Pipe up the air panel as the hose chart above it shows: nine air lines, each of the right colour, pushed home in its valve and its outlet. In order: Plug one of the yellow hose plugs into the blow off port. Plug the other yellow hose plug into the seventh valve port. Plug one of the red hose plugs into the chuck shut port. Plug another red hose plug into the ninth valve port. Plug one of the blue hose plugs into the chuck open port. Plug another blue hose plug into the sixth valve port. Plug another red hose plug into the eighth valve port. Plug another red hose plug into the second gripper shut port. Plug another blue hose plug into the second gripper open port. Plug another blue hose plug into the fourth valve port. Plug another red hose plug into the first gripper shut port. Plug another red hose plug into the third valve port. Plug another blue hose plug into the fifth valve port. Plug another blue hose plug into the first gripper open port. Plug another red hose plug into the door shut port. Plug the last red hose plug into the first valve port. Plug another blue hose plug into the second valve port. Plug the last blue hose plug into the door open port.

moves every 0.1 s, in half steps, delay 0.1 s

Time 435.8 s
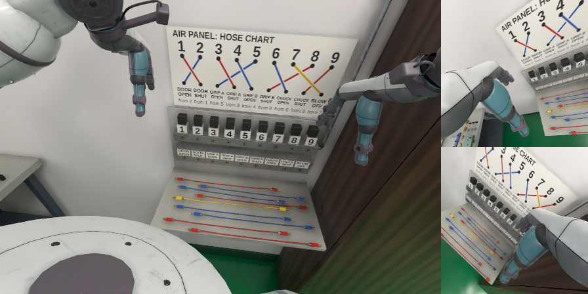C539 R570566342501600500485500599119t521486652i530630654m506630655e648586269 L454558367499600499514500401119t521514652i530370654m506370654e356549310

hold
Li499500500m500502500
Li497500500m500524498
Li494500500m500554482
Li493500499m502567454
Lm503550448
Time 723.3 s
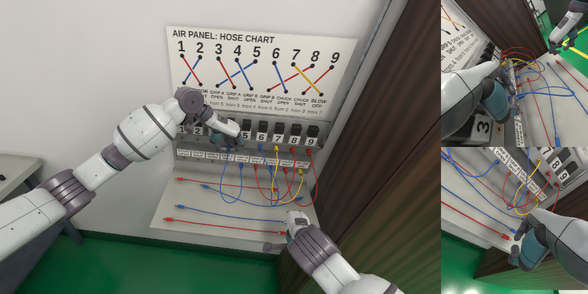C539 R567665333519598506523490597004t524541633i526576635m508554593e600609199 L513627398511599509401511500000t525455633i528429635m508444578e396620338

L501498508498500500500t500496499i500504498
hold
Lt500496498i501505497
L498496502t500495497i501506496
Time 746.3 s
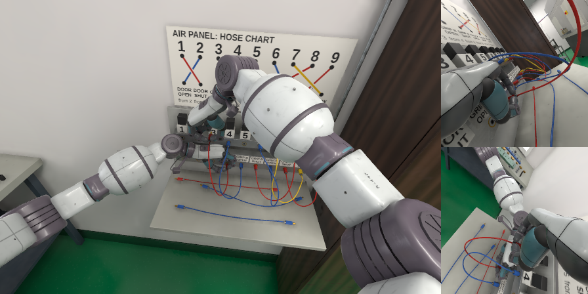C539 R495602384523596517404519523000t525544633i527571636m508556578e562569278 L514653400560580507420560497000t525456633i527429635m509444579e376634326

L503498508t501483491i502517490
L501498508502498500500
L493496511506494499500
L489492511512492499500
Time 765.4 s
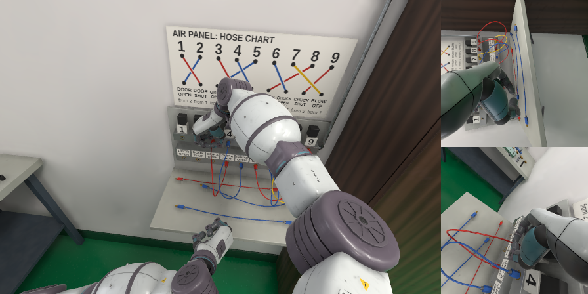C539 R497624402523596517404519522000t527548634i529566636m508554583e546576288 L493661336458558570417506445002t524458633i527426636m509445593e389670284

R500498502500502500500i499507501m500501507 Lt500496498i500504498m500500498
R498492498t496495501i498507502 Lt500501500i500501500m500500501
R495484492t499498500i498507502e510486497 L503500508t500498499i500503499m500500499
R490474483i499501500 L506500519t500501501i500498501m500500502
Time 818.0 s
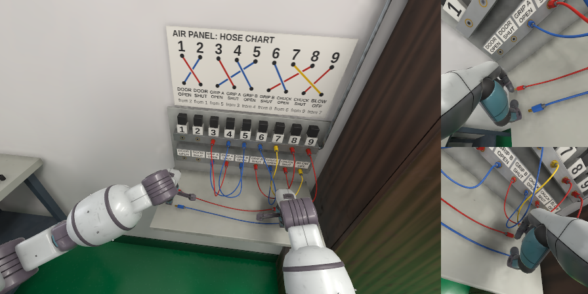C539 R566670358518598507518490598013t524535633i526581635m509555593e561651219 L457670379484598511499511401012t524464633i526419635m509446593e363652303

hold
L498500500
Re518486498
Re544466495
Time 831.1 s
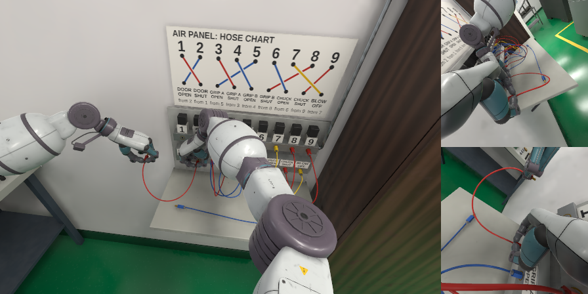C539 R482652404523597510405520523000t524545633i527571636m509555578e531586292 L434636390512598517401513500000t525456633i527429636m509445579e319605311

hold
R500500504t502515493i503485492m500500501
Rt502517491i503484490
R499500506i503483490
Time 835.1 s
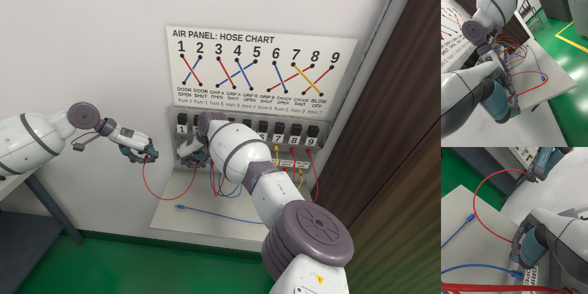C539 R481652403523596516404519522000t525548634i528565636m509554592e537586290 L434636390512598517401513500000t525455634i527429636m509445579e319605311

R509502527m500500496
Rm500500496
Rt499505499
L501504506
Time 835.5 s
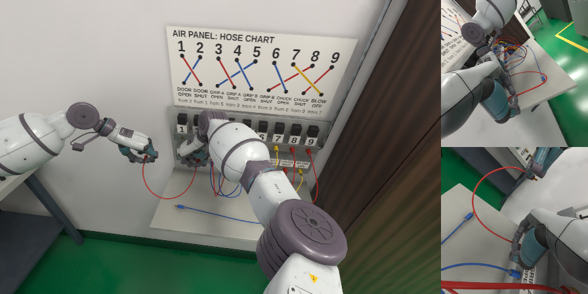C539 R482652404523596517404519522000t526547633i529565635m509554588e535586291 L434635389512598518401513500000t525455634i527429636m509445579e319605311

Rm500500499
Ri500497499
R506502517t499502499i500500499m500500501
R506502515t499497500i499506500m500500504
R505500511t498495500i498510500m499500506
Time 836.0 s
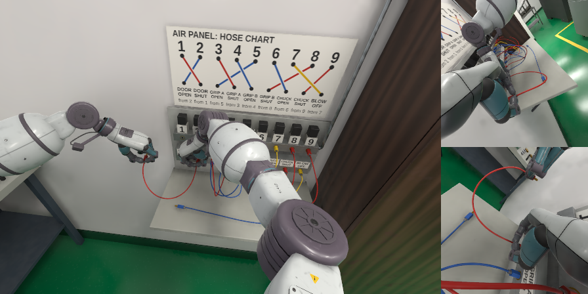C539 R482652404523596517404519522000t526547633i529565635m509554587e535586291 L434635389512598518401513500000t525455634i527429636m509445579e319605311

R503498506t498494501i498510501
R500496500500502500500i498511503
R495494492i498506501m500500501
R493490487i499501500
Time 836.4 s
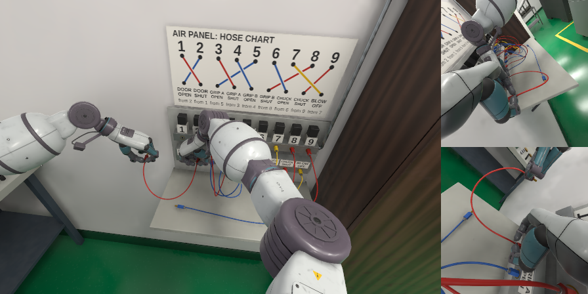C539 R482651405523596517404519523004t524541633i527576636m508554592e536586290 L434636390512598517401513500000t525455634i527429636m509445579e319605311

R490476485i500498500
R485470475
R480472460t500501500e535484488
R481482438e554488476
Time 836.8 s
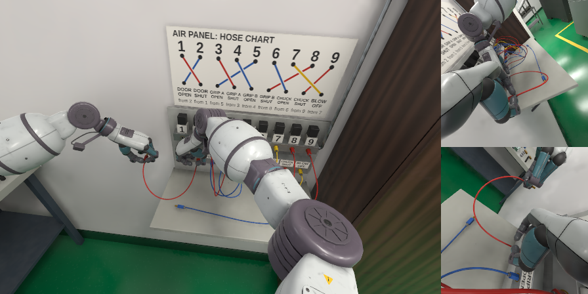C539 R479647400523596517405519523004t524541633i527575636m508554593e539585289 L434636390512598517401513500000t525455634i527429636m509445579e319605311

R487488419e569494466
R499496400
R510498392498502502500
R523500399498504502500 Lt500492496
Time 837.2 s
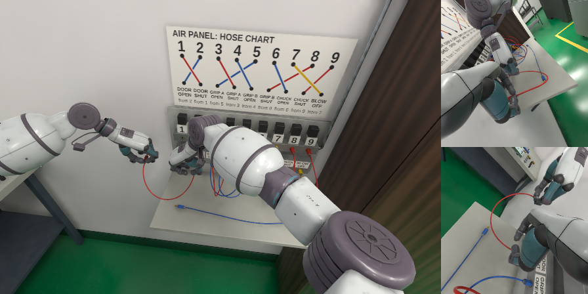C539 R477645383524596517405519523003t524542633i527575636m508554593e553584282 L434636390513598517401513500000t525455634i527429636m509445579e319606311

R533506412498510502500
R551514434500520504500e572504440
R569518454503528506500e571504436 L500498502
R583520469503534506500 L506488501
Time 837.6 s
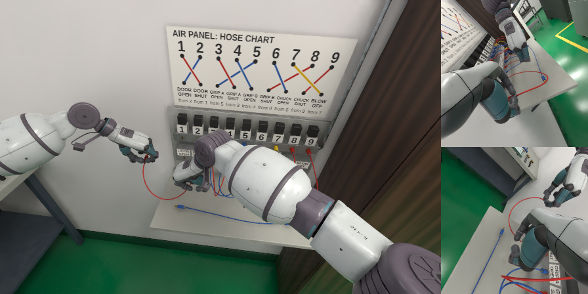C539 R485646367524596517407518533003t524542633i527575636m508554593e569585270 L434636390513598517401513500000t525455634i527429636m509445579e319605311

R588522474505536508500 L514476500
R590520478507538507500 L524456501
R592520478507538507500 L533442504
R590522476505538506500e549512430 L541434506
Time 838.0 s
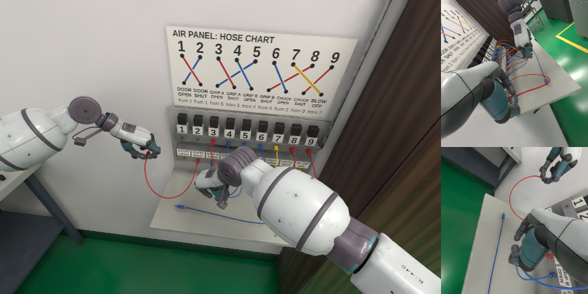C539 R503650361523596514418511557003t524542633i527575636m508554593e582588255 L438630390512598517401513500000t525455634i527429636m509445579e321605313

R590522478505538506500e545510431 L547436507
R588522478507538505500e539514429 L557446508
R590524478507538505500e534520428 L566462511
R590522478507536505500e533520430 L576480512
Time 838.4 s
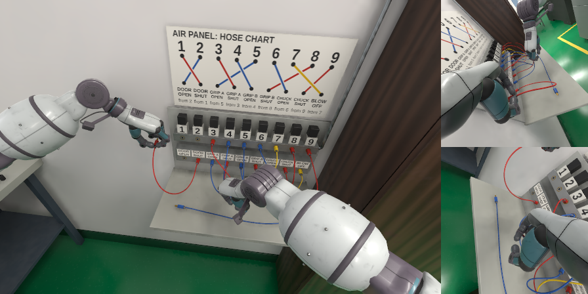C539 R522655356522597511437505577003t524542633i527575636m508554593e592591241 L448618392512598517401513500000t525455634i527429636m509445579e331606321

R590522478507538505500e529520432 L576494516
R588522478507538505500e525520433 L568506519498500500500
R588520478507538505500e521518435 L551512523496500500500
R588522478507538505500e517518438 L531526527494502501500
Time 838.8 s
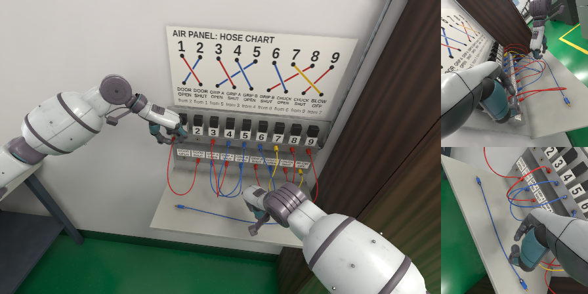C539 R540659352521597510460499591003t524542633i527575636m508554593e597595227 L463617395512598516401512500000t525455634i527429636m509445579e345609329

R588522478507538505500e516518440 L515536531494502501500
R590520478507538505500e512516442 L507536531494500499500
R588522478506538503500e510516447 L505536526494500501500
R584522479506536503500e509516453 L504528520494500501500
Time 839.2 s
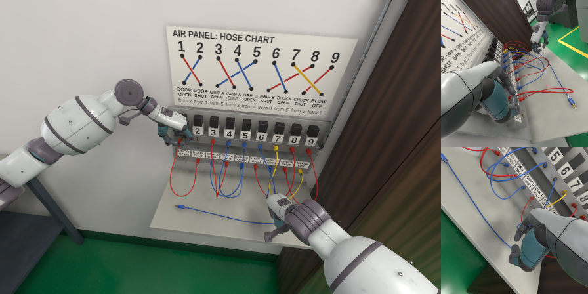C539 R559664347519598509486494599003t524542633i527575636m508554593e601598215 L466624401512599511401512500000t525455634i527429636m509445579e353611332

R576520480506532503500e506514459 L502516514
R559514486504524502500 L501508506
R537506492504516502500
R516504496
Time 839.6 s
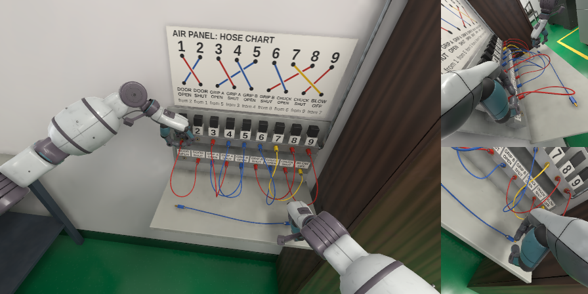C539 R573667344518598509507490599003t524542633i527575636m508554593e602601206 L467627403512599509401512500000t525455634i527429636m509445579e355612332

R504504498
hold
hold
hold
L500494502
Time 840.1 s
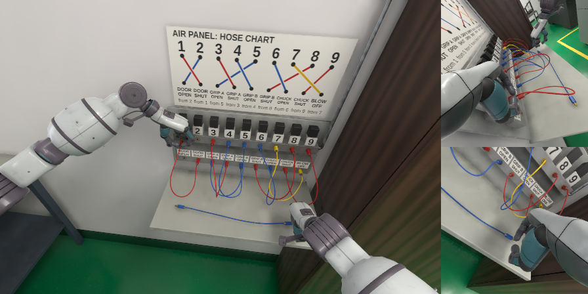C539 R574668343518598509509489599003t524542633i527575636m508554593e602601205 L467627403512599509401512500000t525455634i527429636m509445579e355613332

L501490506
L501490508
L501496508
hold
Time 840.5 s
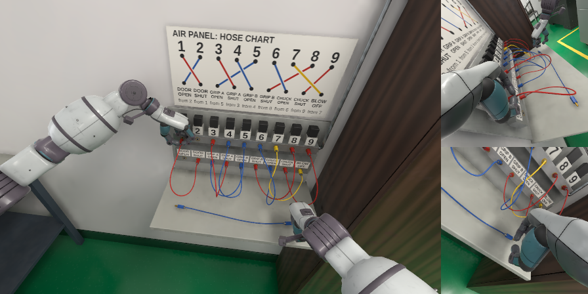C539 R574668343518598509508489599003t524542633i527575636m508554593e602601205 L467625404512599509401512500000t525455634i527429636m509445579e356612333

hold
L498498500
L498494500
L498492500
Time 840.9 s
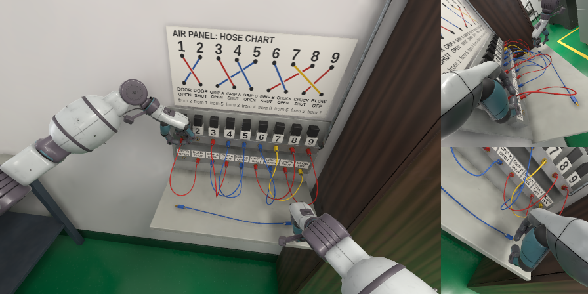C539 R574668343518598509508489599003t524542633i527575636m508554593e602601205 L467625405512599509401512500000t525455634i527429636m509445579e356612333

hold
L500498502
L500504502
L502506502
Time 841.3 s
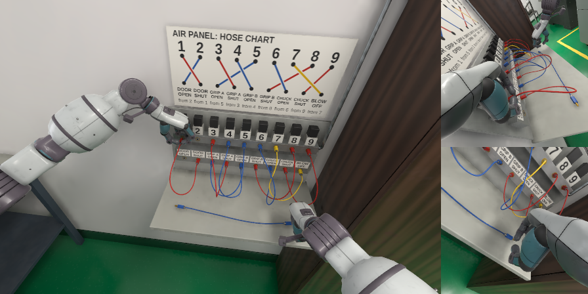C539 R574668343518598509508489599003t524542633i527575636m508554593e602601205 L467625405512599509401512500000t525455634i527429636m509445579e356611333

L502508502
L504508502
L502508502
L502502502
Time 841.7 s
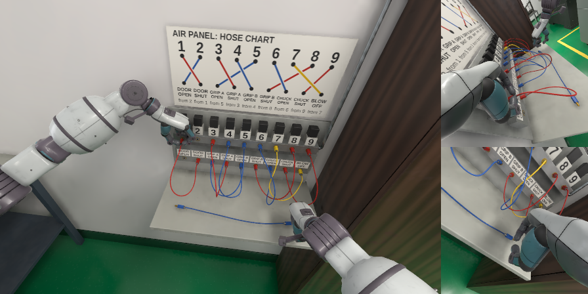C539 R574668343518598509508489599003t524542633i527575636m508554593e602601205 L467626405512599509401512500000t525455634i527429636m509445579e357612333

L498496502
L498494502
L496494504
L498494504
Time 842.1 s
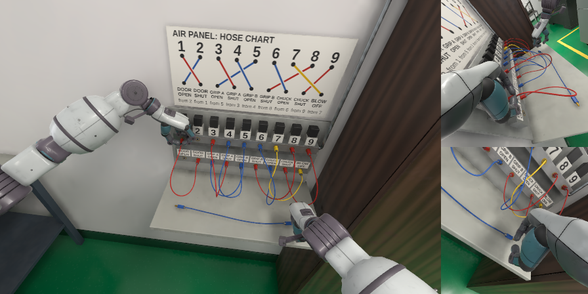C539 R574668343518598509508489599003t524542633i527575636m508554593e602601205 L467626405512599509401512500000t525455634i527429635m509445579e357612333

hold
L498498502
hold
hold
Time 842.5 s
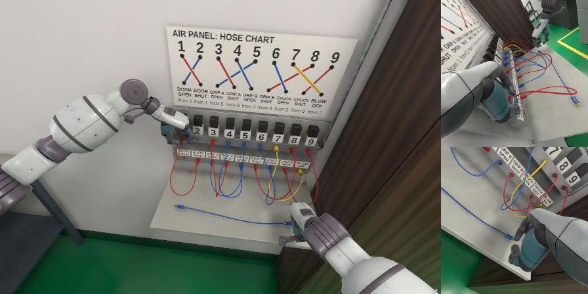C539 R574668343518598509508489599003t524542633i527575636m508554593e602601205 L467625405512599509401512500000t525455634i527429636m509445579e357612333

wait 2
L500500504t501487493i503514492m500500501
L503500506t501484491i503516490
L501500508t501483491i503517490
L501498508m500500499
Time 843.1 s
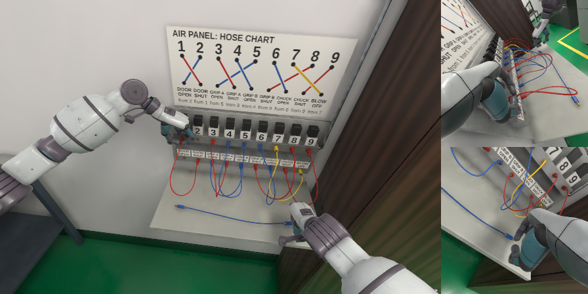C539 R574667343518598509508489599003t524542633i527575636m508554593e602601205 L467626406512599509401512500000t526455634i530430635m509445579e357612333

L499494508510498499500
L495490511520496498500
L491490511524496497500
L491490511522498498500
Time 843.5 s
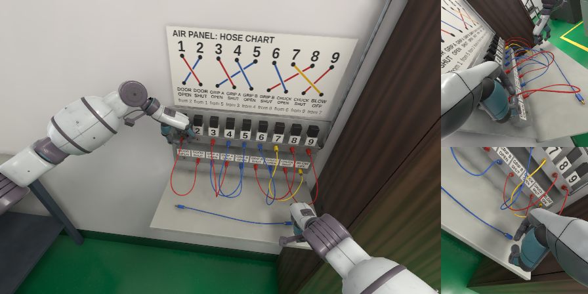C539 R574668343518598509508489599003t524542633i527575636m508554593e602601205 L467625406512598517401512500000t526456634i527429636m509445578e355612332

L495494509
L497496508506498497500
hold
hold
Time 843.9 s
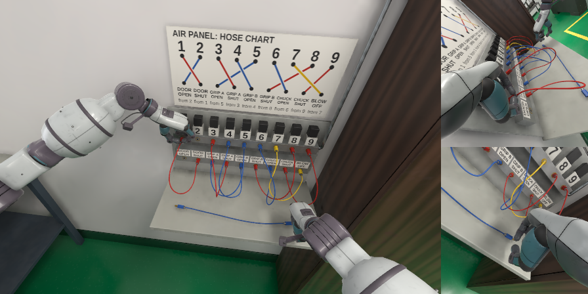C539 R574667343518598509508489599003t524542633i527575636m508554593e602601205 L467624407513596524401513500000t526456634i527429636m509445578e352613331

hold
L497496506t500487493i503514491
L498498504t500495498i501505497
L498498502t500501500i500499500
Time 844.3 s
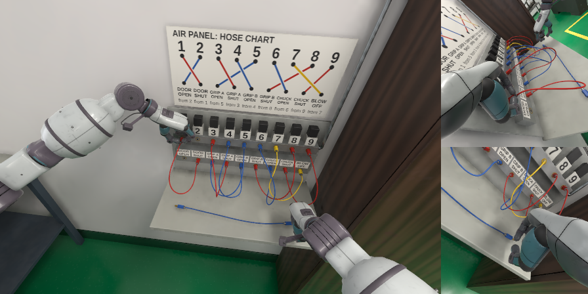C539 R574667343518598509508489599003t524542633i527575636m508554593e602601205 L467624407513596525401514500000t526456634i527429637m509445578e352613331

L498498498500500500500
L497500490496500500500t500501500i500499500
L500504482492500501500t500502500
L500504478490502501500t500504500i499497500
